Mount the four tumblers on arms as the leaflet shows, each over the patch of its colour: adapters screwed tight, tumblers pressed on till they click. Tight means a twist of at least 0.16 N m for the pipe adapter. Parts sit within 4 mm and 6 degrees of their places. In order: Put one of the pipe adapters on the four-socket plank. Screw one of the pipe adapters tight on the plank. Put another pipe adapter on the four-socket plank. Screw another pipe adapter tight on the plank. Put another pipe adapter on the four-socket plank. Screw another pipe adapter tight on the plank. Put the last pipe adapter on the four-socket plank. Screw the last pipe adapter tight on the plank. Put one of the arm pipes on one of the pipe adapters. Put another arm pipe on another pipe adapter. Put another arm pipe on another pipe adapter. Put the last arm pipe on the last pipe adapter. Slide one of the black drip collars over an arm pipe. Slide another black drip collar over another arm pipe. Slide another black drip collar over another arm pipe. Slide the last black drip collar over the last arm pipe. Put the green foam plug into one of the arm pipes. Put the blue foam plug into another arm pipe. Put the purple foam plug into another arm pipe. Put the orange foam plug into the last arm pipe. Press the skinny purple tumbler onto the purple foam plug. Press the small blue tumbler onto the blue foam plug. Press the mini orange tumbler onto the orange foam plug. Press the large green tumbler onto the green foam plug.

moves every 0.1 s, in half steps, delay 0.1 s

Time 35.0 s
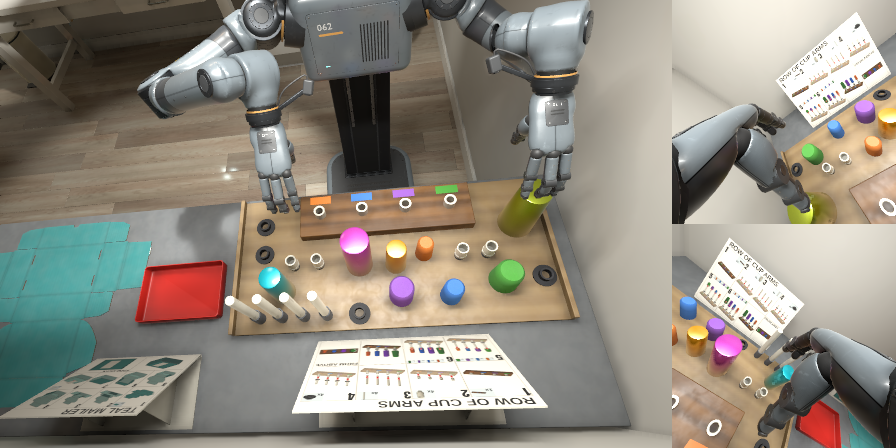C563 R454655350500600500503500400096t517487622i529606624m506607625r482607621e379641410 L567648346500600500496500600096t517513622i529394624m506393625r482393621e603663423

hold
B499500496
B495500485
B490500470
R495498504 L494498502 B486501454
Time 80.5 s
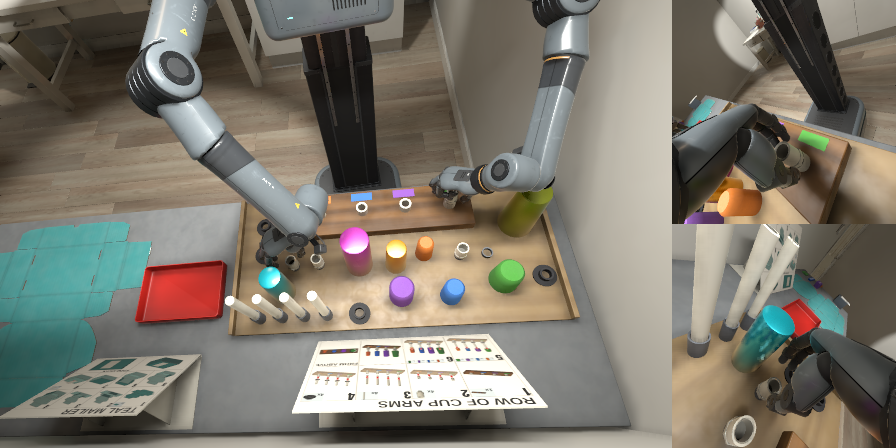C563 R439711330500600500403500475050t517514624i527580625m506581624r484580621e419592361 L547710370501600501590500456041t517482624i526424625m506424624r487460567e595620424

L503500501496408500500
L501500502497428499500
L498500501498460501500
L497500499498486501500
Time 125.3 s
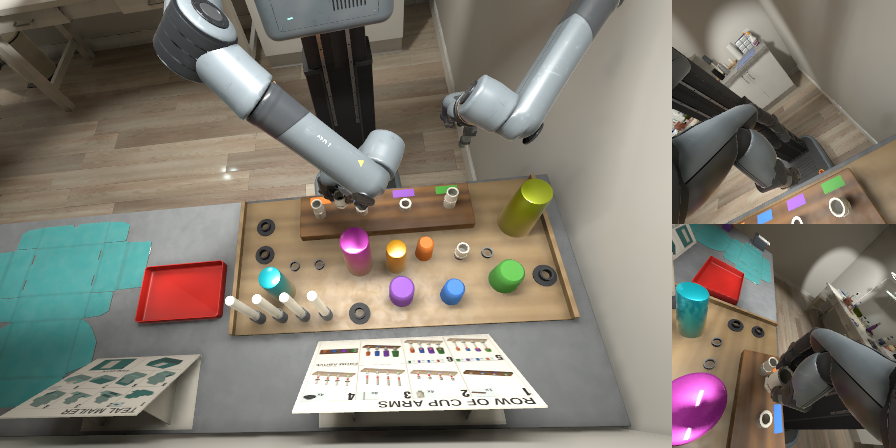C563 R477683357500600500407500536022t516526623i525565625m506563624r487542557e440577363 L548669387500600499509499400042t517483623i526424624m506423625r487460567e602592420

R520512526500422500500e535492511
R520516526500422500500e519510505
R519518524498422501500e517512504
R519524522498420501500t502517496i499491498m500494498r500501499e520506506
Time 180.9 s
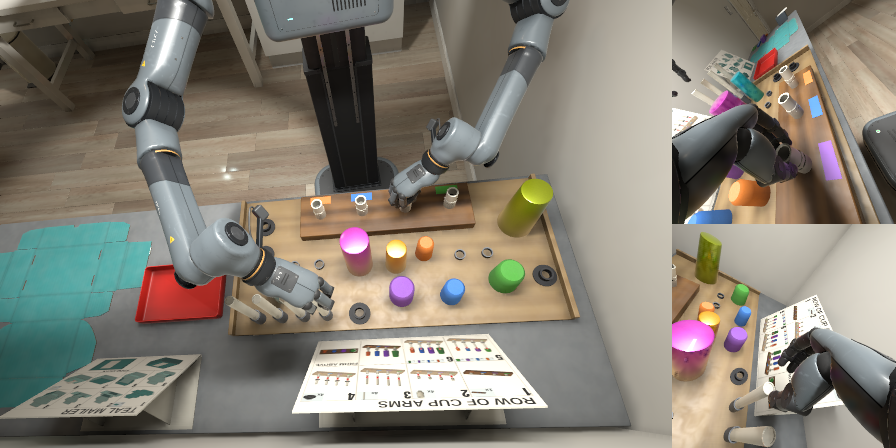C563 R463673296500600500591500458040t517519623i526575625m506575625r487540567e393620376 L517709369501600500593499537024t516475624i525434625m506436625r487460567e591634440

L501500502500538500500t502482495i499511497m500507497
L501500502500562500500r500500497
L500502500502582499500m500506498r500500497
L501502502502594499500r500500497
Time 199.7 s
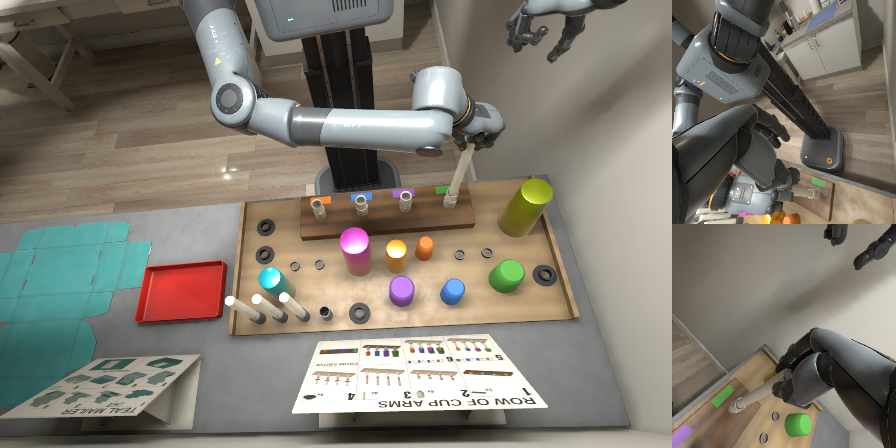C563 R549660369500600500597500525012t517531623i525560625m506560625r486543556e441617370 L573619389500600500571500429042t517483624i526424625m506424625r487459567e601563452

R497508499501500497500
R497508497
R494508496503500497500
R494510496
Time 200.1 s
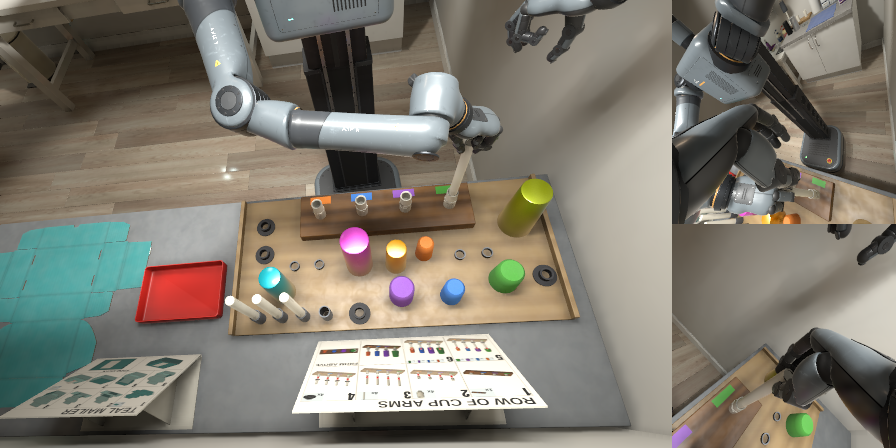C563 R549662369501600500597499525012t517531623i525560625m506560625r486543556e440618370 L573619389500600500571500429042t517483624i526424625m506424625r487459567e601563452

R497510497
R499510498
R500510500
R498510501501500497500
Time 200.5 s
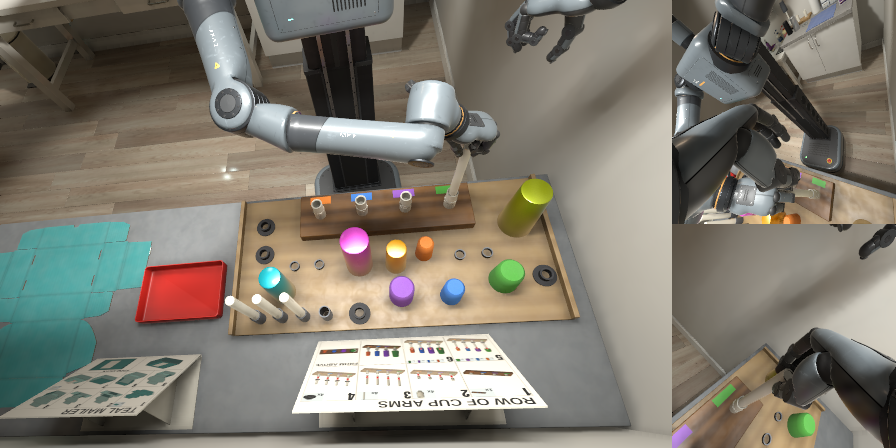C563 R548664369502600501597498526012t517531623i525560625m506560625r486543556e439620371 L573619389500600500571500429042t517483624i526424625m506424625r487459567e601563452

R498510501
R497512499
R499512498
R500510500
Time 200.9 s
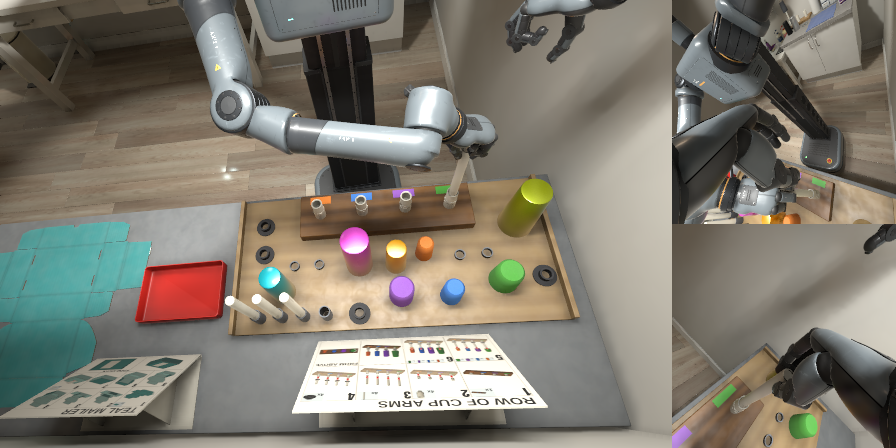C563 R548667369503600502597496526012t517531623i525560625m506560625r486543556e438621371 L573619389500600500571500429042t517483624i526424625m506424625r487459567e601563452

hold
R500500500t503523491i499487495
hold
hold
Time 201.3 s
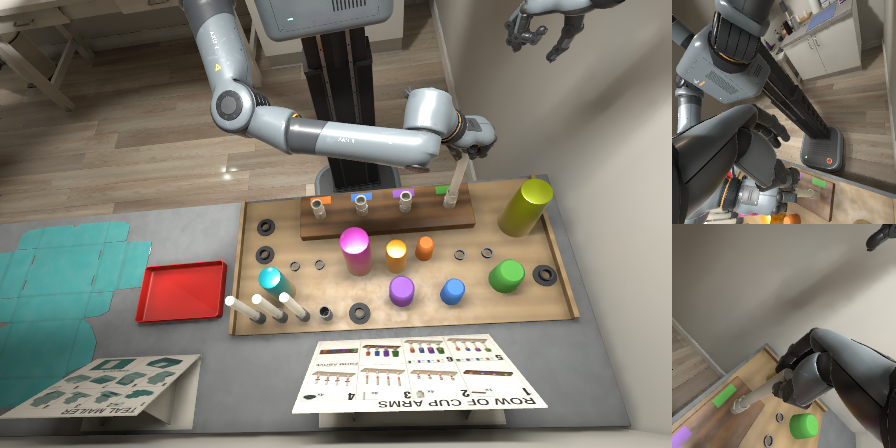C563 R548667369503600502597496526012t517532623i525560625m506560625r486543556e438622372 L573619389500600500571500429042t517483624i526424625m506424625r487459567e601563452

hold
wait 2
R500498500t501513496i500493497m500493497
Rt500501500i500499500m500499500
Rt500499500i500501500m500501500
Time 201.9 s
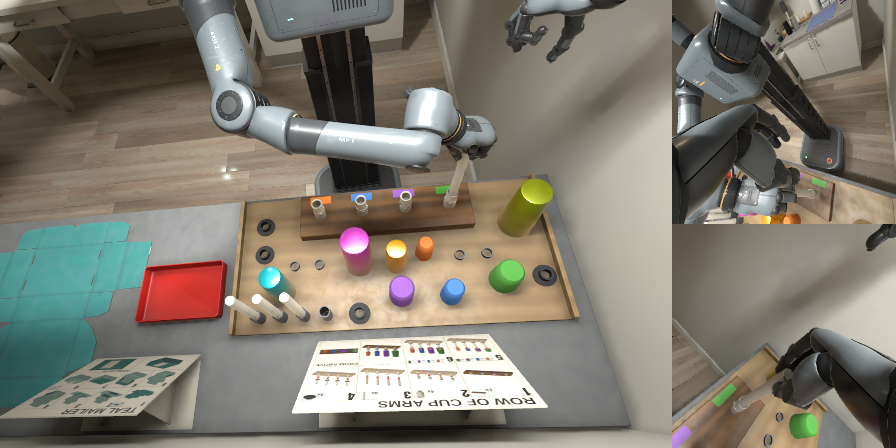C563 R548667369503600502597496526012t517531623i525560624m506559625r486543556e438622371 L573619389500600500571500429042t517483624i526424625m506424625r487459567e601563452

Rt500499500i500502500m500502500
Rt500499500i500502500
R498496501t500498500i500502500m500502500
R498478501t500492500i501509500m500510500r500499503
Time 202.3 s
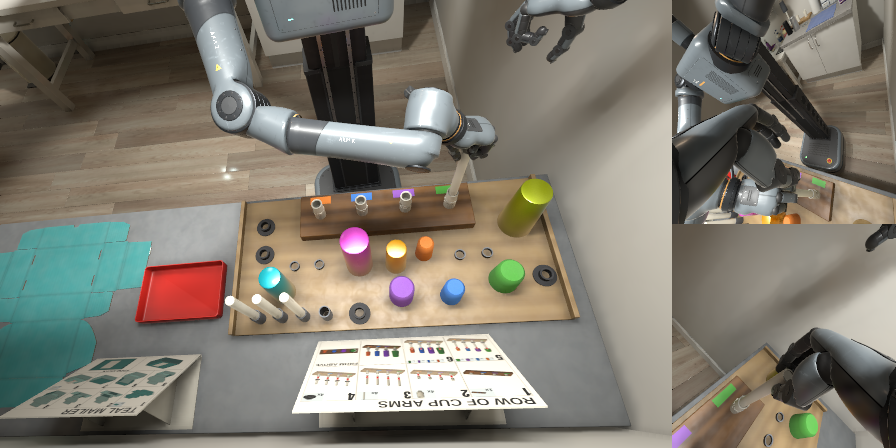C563 R548667368503600502597496526017t517529623i525562625m506562625r486543556e438622371 L573619389500600500571500429042t517483624i526424625m506424625r487459567e601563452

R497458499500502500500t500489500i501512500m500513499r500498506
R491438493500506500500t500492500r500498508
R476426484501510502500m500505500
R448440466501514502500r500500504
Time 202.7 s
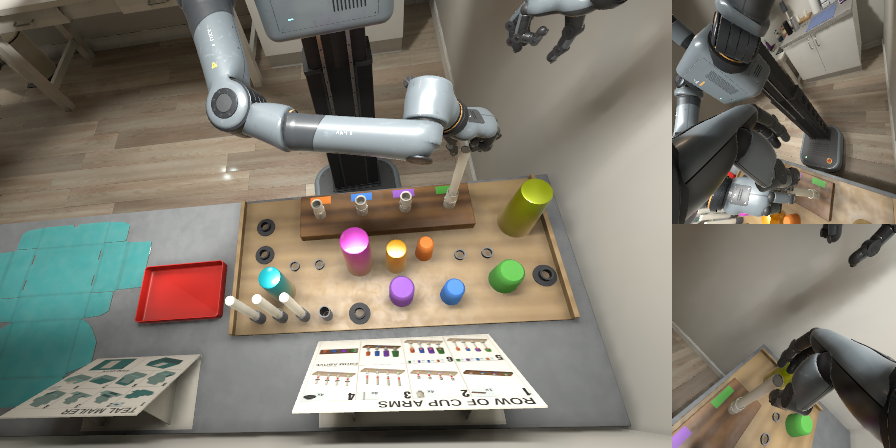C563 R547659368503600502597496523038t517519623i526573625m506574624r487540562e437618369 L573619389500600500571500429042t517483624i526424625m506424625r487459567e601563452

R421464445498518501500
R405484432500522500500
R402494429501524502500r500500501
R402500431501526502500
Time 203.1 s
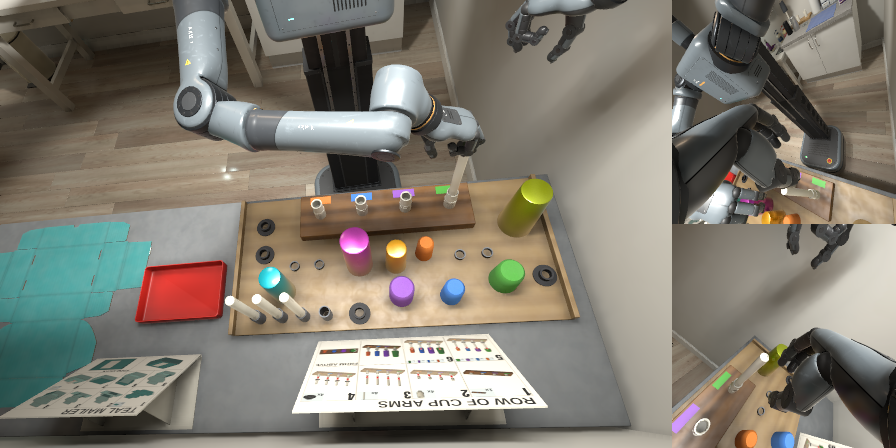C563 R533650357503600501599497510041t517518623i526575625m506576625r487540566e422614366 L573619389500600500571500429042t517483624i526424625m506424625r487459567e601563452

R404500430501526502500
R405500432501528502500
R405500432499528503500
R404500430499528503500
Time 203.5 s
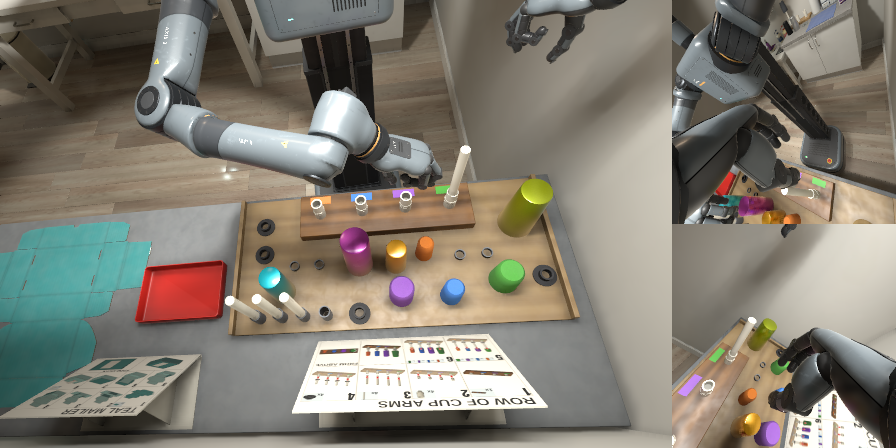C563 R512650342503600501600498490041t517518623i526575625m506576625r487540567e404614369 L573619389500600500571500429042t517483624i526424625m506424625r487459567e601563452

R404500430501530502500
R404498430500530500500
R405500432501528502500
R404500430501528502500
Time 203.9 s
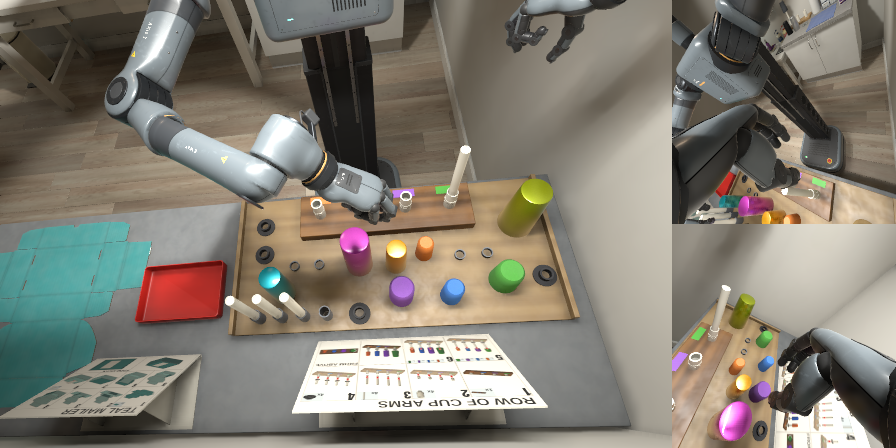C563 R491650327502600500595498469041t517518623i526575625m506576625r487540567e391611374 L573619389500600500571500429042t517483624i526424625m506424625r487459567e601563452

R404500430499530503500
R405502432499528503500
R404504430500526500500
R408518433500526500500
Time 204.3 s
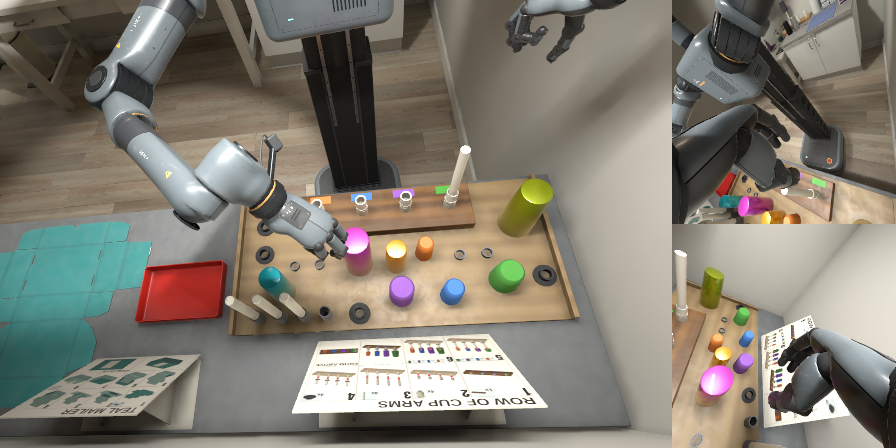C563 R470650312501600500586499449041t517518623i526575625m506576625r487540567e382609378 L573619389500600500571500429042t517483624i526424625m506424625r487459567e601563452

R411536436501526502500
R429554448501520502500
R448566461498518501500
R471568478498514501500
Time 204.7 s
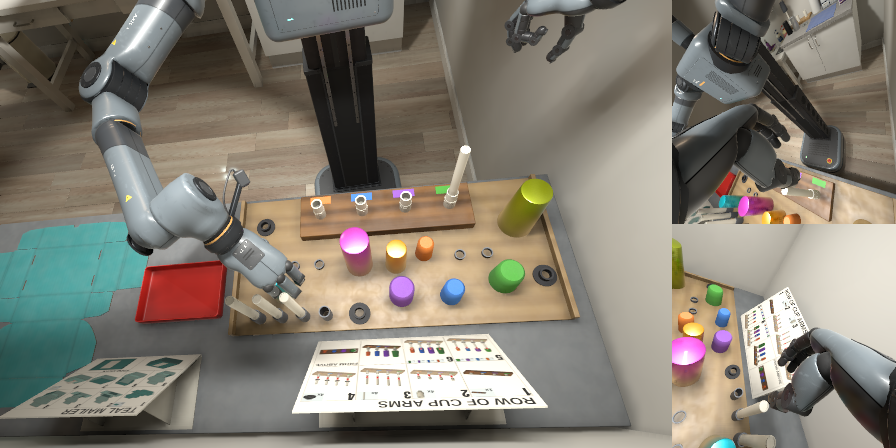C563 R452657299500600501576500435041t517518623i526575625m506576625r487540567e379610381 L573619389500600500571500429042t517483624i526424625m506424625r487459567e601563452

R486562489498510501500
R496548495498506501500
R500532500
R498518501500502500500
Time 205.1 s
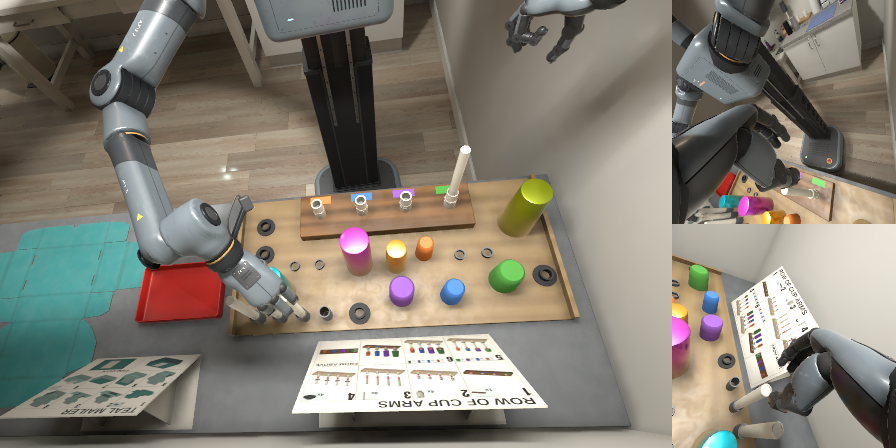C563 R447670296500600500571500429041t517518623i526575625m506576625r487540567e380615383 L573619389500600500571500429042t517483624i526424625m506424625r487459567e601563452

hold
R500500500
hold
R501502502
R501516502
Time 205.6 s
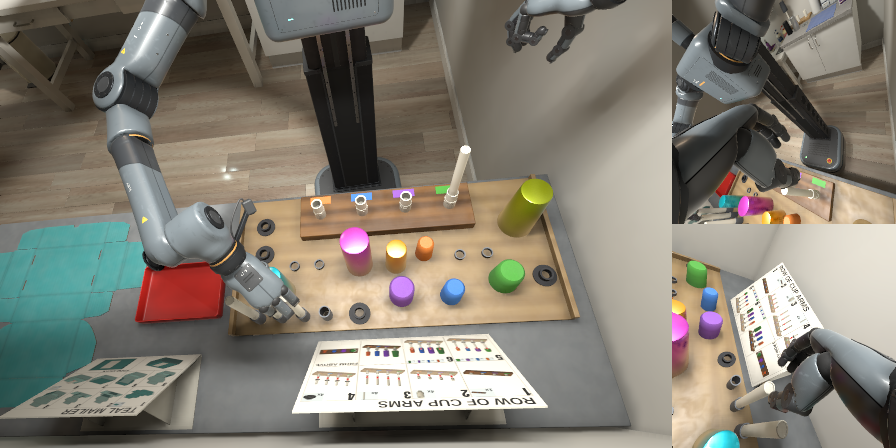C563 R447672296500600500570500429041t517518623i526575625m506576625r487540567e380615383 L573619389500600500571500429042t517483624i526424625m506424625r487459567e601563452

R499534503
R499546503
R499548503500498500500
R498538501
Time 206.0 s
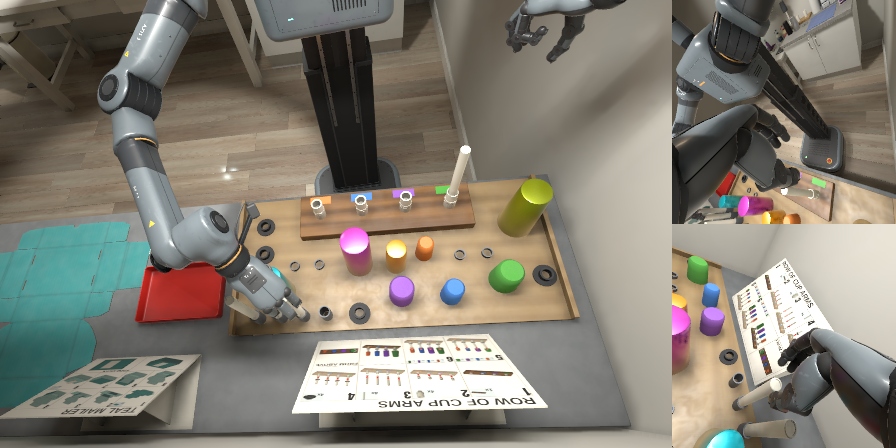C563 R447679296500600500570500429041t517518623i526575625m506576625r487540567e381618383 L573619389500600500571500429042t517483624i526424625m506424625r487459567e601563452

R498526501
R498512501
hold
hold
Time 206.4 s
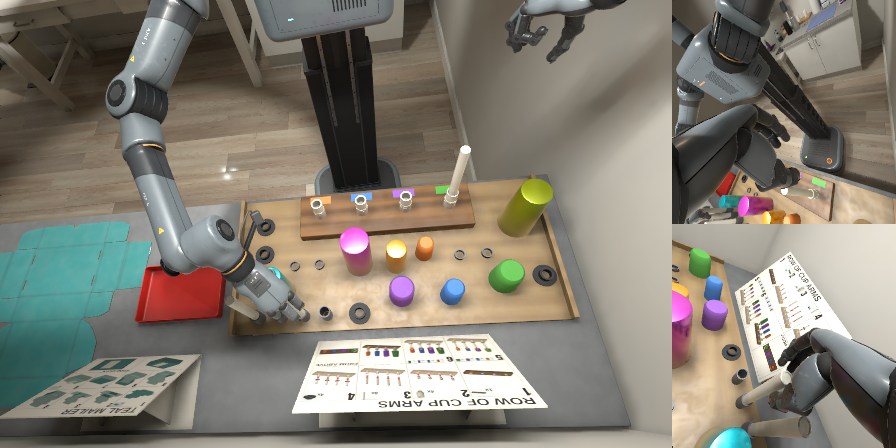C563 R447685297500600500571500429041t517518623i526575625m506576625r487540567e382621384 L573619389500600500571500429042t517483624i526424625m506424625r487459567e601563452

R500502500t500503500i500497500m500497500
R500504500t500508500i499491500m500491500
Rt500512500i499488500m500488500
Rt500511500i499487500m500488500
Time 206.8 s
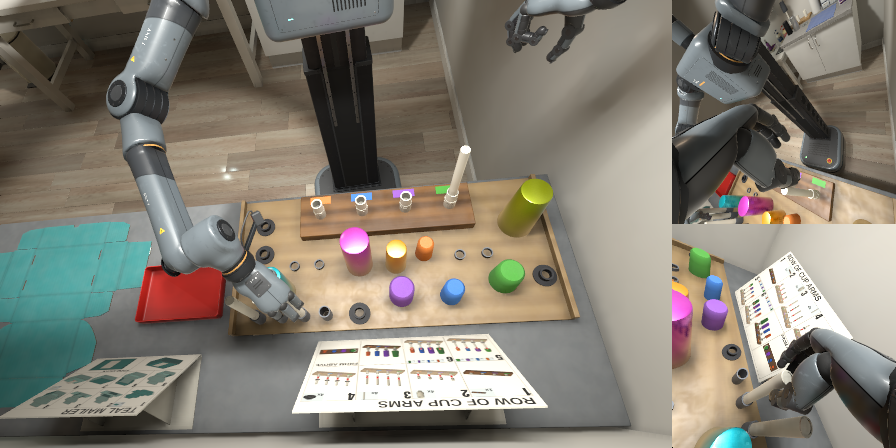C563 R447685297500600500571500429030t517523623i526569625m506570625r487540567e382621384 L573619389500600500571500429042t517483624i526424625m506424625r487459567e601563452

Rt500510500i499494500m500494500
Rt500505500i500495499m500494499
Rt501504498i500495498m500497498
Rt502517494i499488496m500491496r500500497
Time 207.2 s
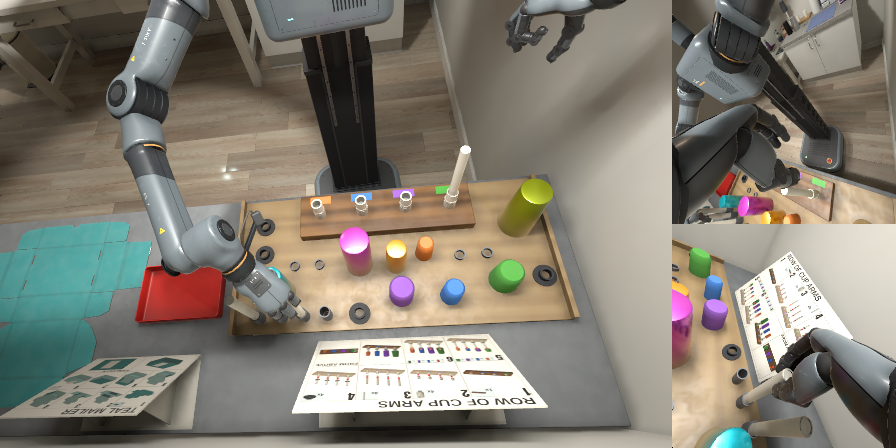C563 R447685297500600500571500429015t516530624i525561625m506561625r487540567e382621384 L573619389500600500571500429042t517483624i526424625m506424625r487459567e601563452

Rt504529488i499484494m500487493
Rt504531486i499483493m500486493r500500497
R501496502t505532486i499482493m500485493r500500497
R499478503t504525491i499485495m500488495r500500497
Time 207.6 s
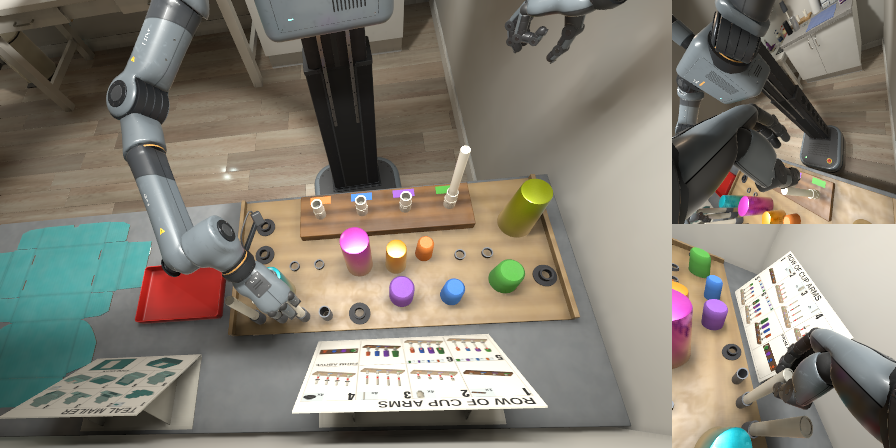C563 R447685297500600500571500429012t516532623i525560625m506560624r487540563e382621384 L573619389500600500571500429042t517483624i526424625m506424625r487459567e601563452

R498456501t503522492i499487495m500489495r500500497
R500432500t503521493m500490496r500500497
R501412502501498502500t503520493i499488496
R501392502501490502500r500501498
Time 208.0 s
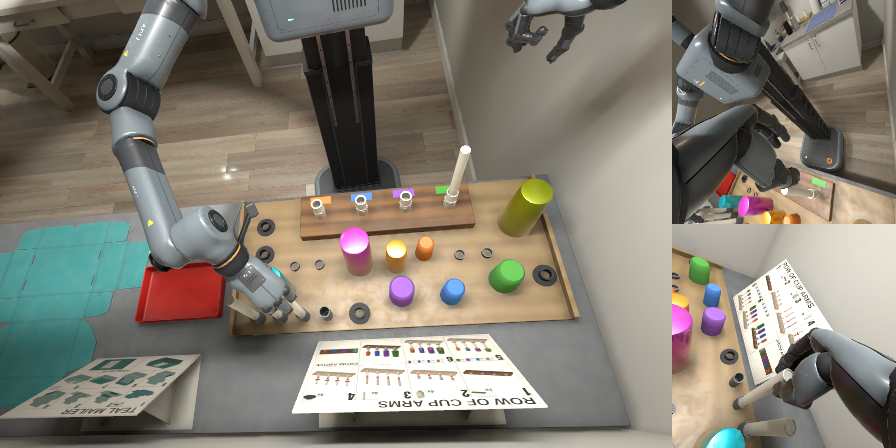C563 R447674297500600500571500429012t516531623i525560625m506560624r487541559e380617384 L573619389500600500571500429042t517483624i526424625m506424625r487459567e601563452

R504384505500482500500t503522492i499487496r500501498
R513382514502478499500t503524491i499486495m500488495
R525384526502476499500t504525490i499485494m500488494r500501499
R546402545500474500500
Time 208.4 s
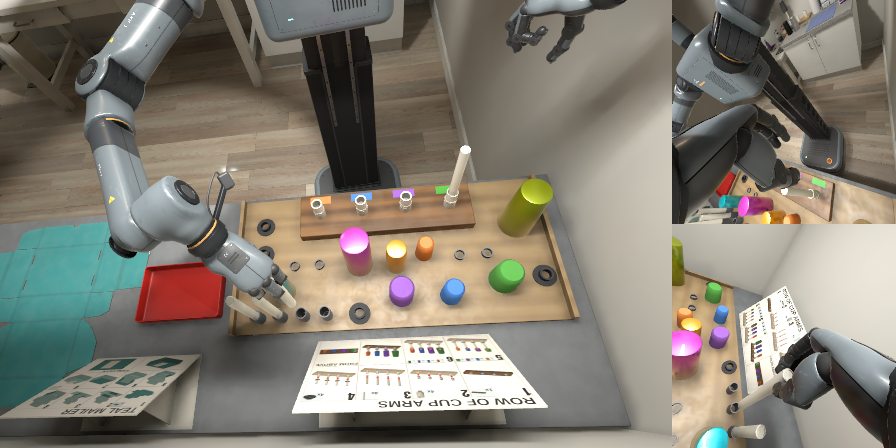C563 R449650299500600500579500439012t516531623i525560625m506560624r487542557e377608382 L573619389500600500571500429042t517483624i526424625m506424625r487459567e601563452

R565424563500472500500t504524491i499486495r500501499
R577450576502472499500m500489495
R584468583502470499500
R588486586501470502500t503521492i499487495m500490496
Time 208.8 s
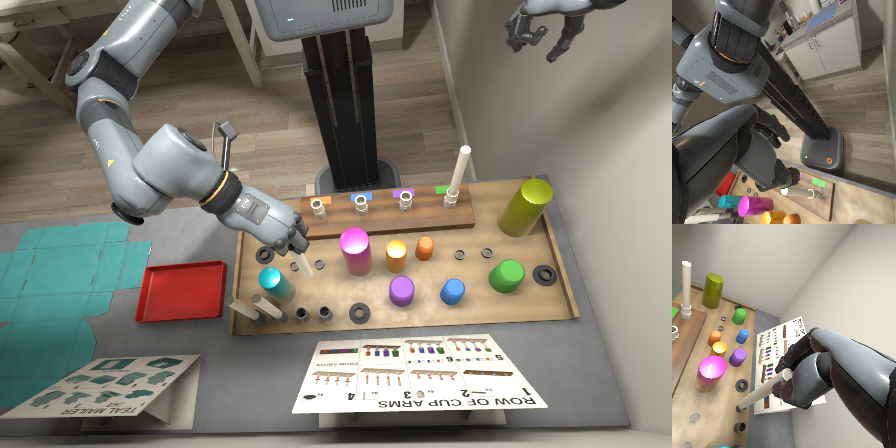C563 R463635312500600500590500456012t517531623i525560625m506560624r486543556e378603380 L573619389500600500571500429042t517483624i526424625m506424625r487459567e601563452

R588496586501470502500t503524491m500489495
R588500586502468499500t503520493i499488496m500491496
R586500587502468499500t503522492i499487495m500490495
R587502589502470499500t503520493i499488496m500491496
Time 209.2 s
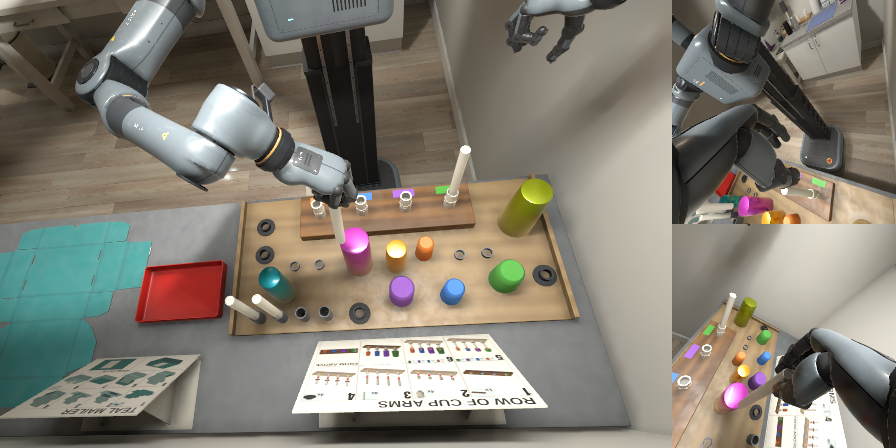C563 R482634331499600500598500478012t517531623i525560625m506560624r486543556e383604376 L573619389500600500571500429042t517483624i526424625m506424625r487459567e601563452

R588500586500470500500t502516495i499490496m500493497
R588502586500470500500e559516474
R588506586502472499500
R584520583502474499500
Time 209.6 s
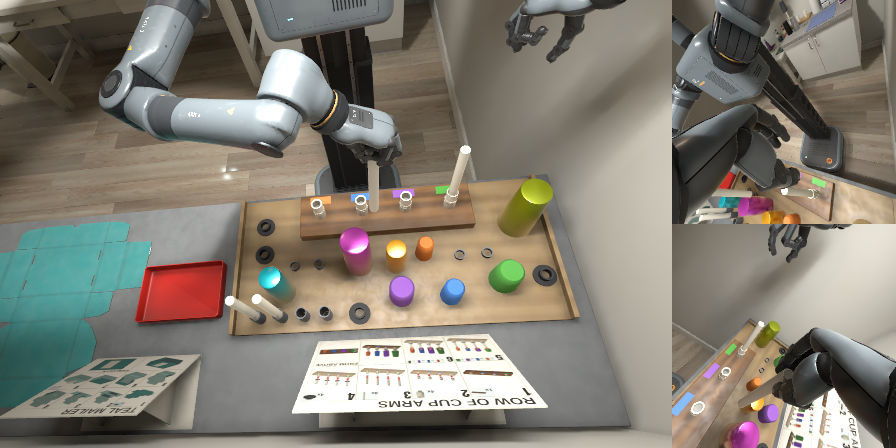C563 R501634350499600500600501501013t517531623i525560625m506560624r486543556e394606370 L573619389500600500571500429042t517483624i526424625m506424625r487459567e601563452

R580536579499474498500t503520493i499489496m500491496
R563556564499478498500t503521493i499488496
R548570549502482499500t503524491i499486495m500489495
R528572529502486499500t504527489i499485494m500488494
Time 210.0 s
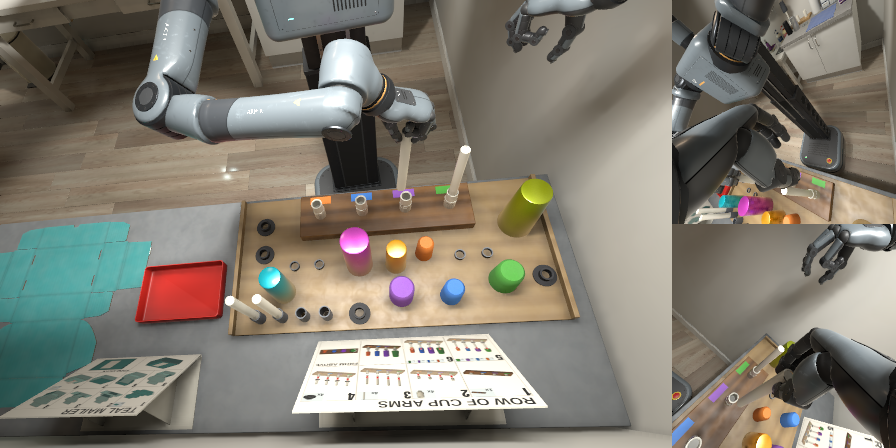C563 R516644365499600500598501518012t517531623i525560625m506560624r486543556e408611367 L573619389500600500571500429042t517483624i526424625m506424625r487459567e601563452

R515566513499488498500t504528489i499484494m500487494
R503552503
R500536500t503521493i499488496m500490496
R498516501t502518494i499489496m500492497
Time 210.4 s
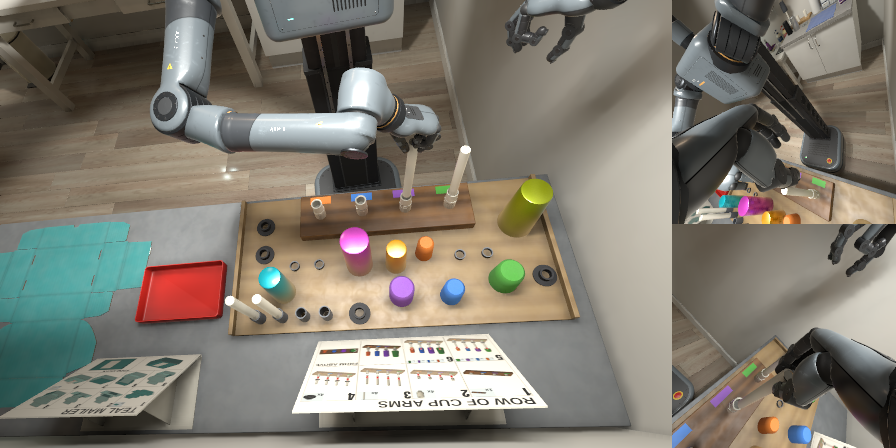C563 R519656368500600500597500525012t517531623i525559625m506560624r486543556e412617369 L573619389500600500571500429042t517483624i526424625m506424625r487459567e601563452

R499504503
Rt502517494i499490496
Rt502516495m500492497
hold
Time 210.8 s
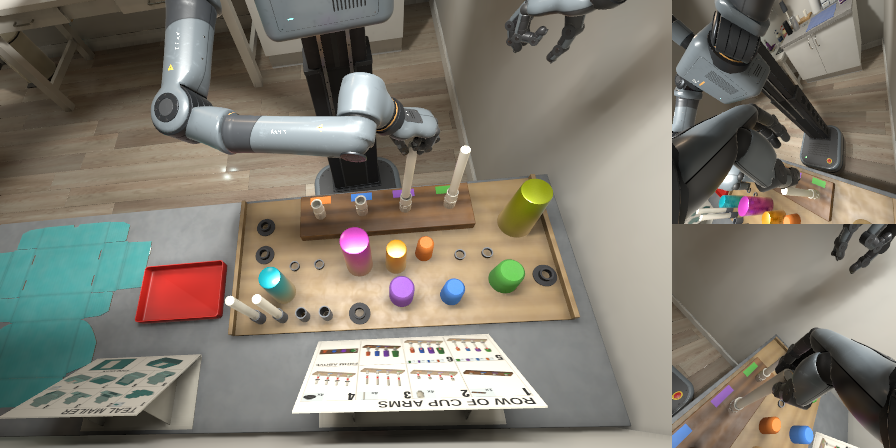C563 R519658368500600500597500525012t516531623i525560625m506560625r486543556e411619369 L573619389500600500571500429042t517483624i526424625m506424625r487459567e601563452

R501504502t502518494m500492496
R502508504
R502508504t503519493i499489496
R501506502t503520493m500491496
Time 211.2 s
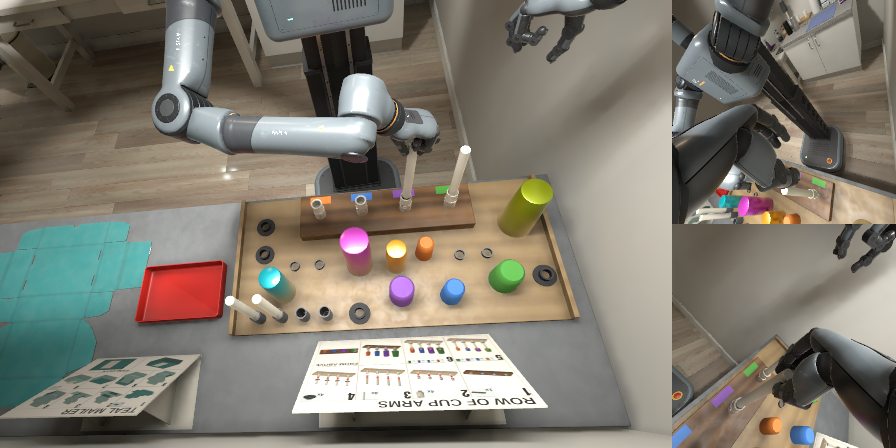C563 R520659369500600500597500525012t516531623i525559625m506560624r486543556e411619370 L573619389500600500571500429042t517483624i526424625m506424625r487459567e601563452

R500506500t503521493i499488496
R500506500
R500506500
R498506501
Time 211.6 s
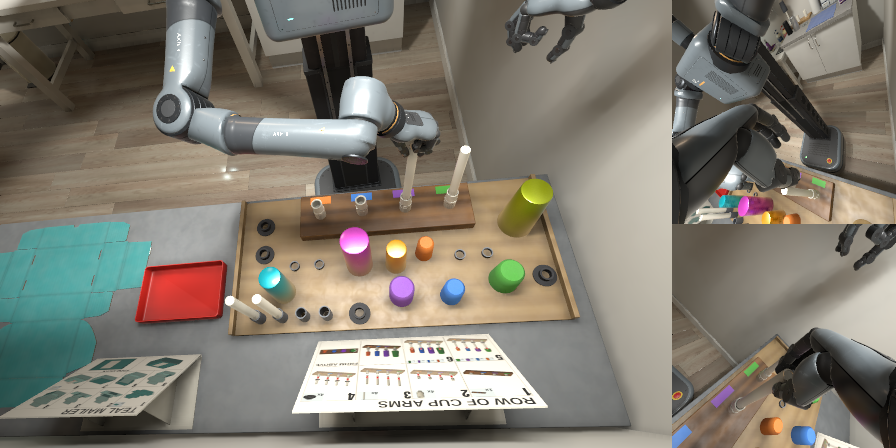C563 R520660369500600500597500525012t517531623i525559625m506560624r486543556e411619370 L573619389500600500571500429042t517483624i526424625m506424625r487459567e601563452

R497506499502498499500t503520493
R495508498501498497500
R494510496501500497500
R494510496501502497500
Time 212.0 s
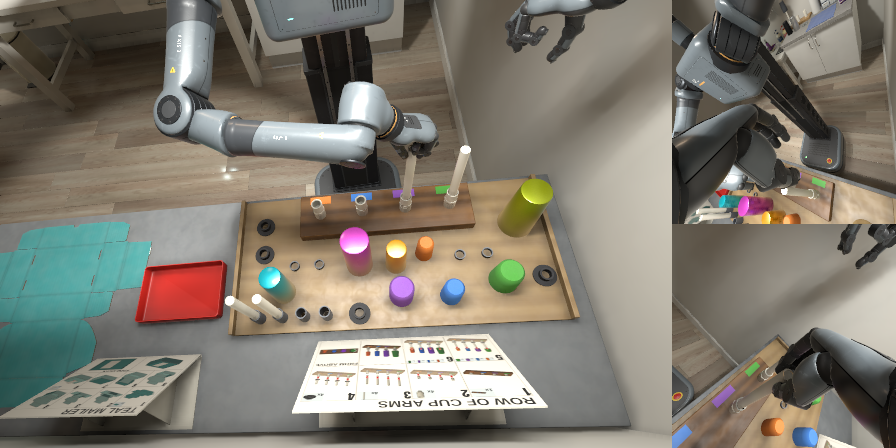C563 R519662369501600501597499526012t517531623i525559625m506560624r486543556e411621371 L573619389500600500571500429042t517483624i526424625m506424625r487459567e601563452

R495510498503500497500
R497510499
R497510499
R499510498
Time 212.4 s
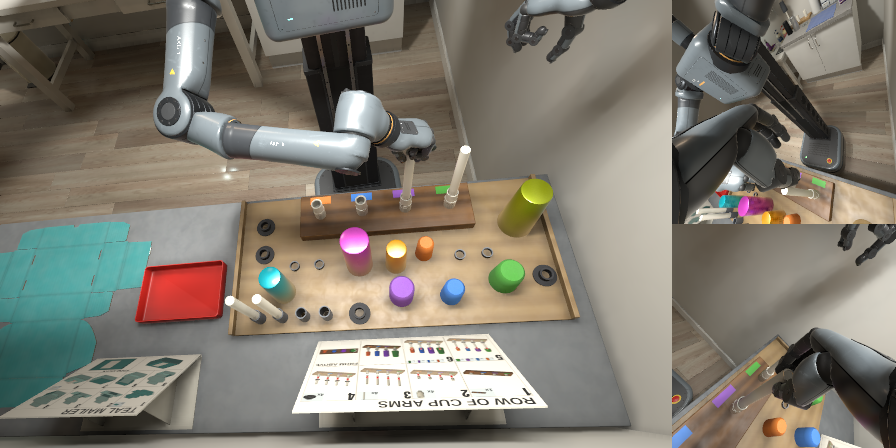C563 R518664368502600502597497526012t517531623i525559625m506560624r486543556e409622372 L573619389500600500571500429042t517483624i526424625m506424625r487459567e601563452

R499510498
R500510500
R498512501499500498500
R498512501
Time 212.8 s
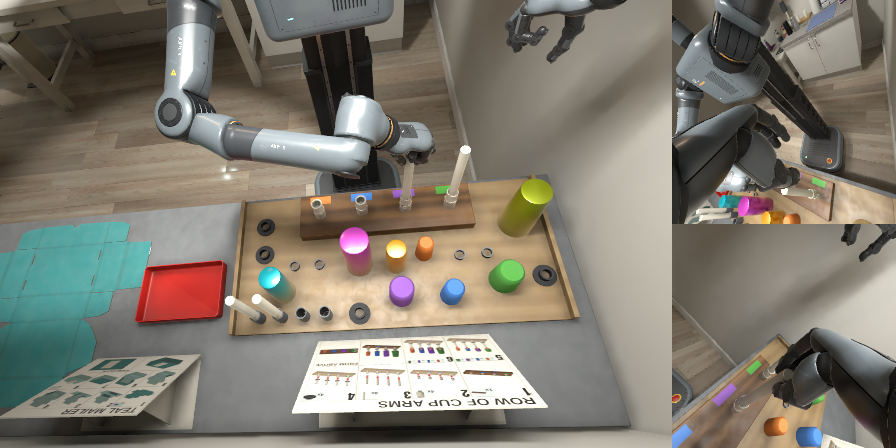C563 R518667368502600502597497526012t517531623i525559625m506560624r486543556e409623372 L573619389500600500571500429042t517483624i526424625m506424625r487459567e601563452

hold
R500500500t503523491i499487495m500489495
hold
hold
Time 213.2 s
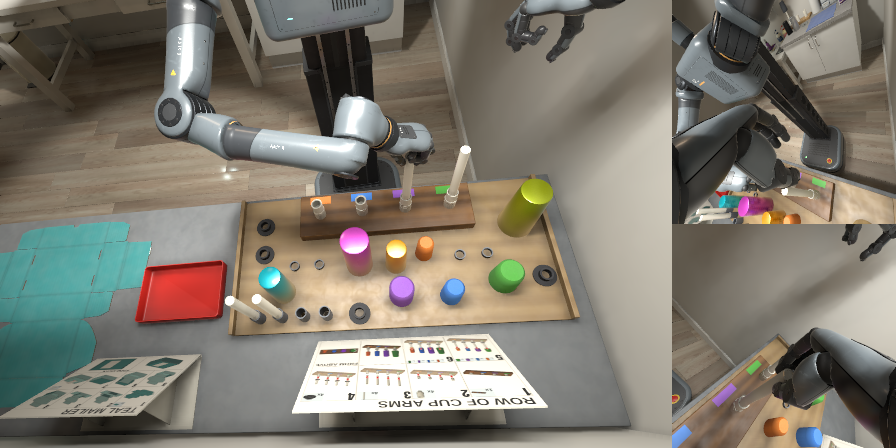C563 R518667368503600502597497526012t517531623i525559625m506560624r486543556e409624373 L573619389500600500571500429042t517483624i526424625m506424625r487459567e601563452

Rt503523492
R498500501
hold
Rt501512497i499493498m500495498
